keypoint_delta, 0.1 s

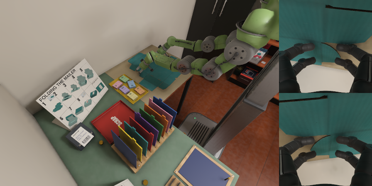R 160 888 1236, -47 85 24, -63 -14 -76, 43, tips 18 -29 130, 18 30 130, -18 30 130, -18 -30 130. L 10 887 1054, -32 85 42, -64 14 -76, 43, tips 18 29 130, 18 -30 131, -18 -30 131, -18 30 131. Base. Camera 1680, 0 76 65, 100 0 0

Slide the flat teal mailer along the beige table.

R518502485503501503498499496t501499501i500501500m500501500r500500500 L518502485498501496503499503t500500500i500500500m500500500r500500500 B500500500
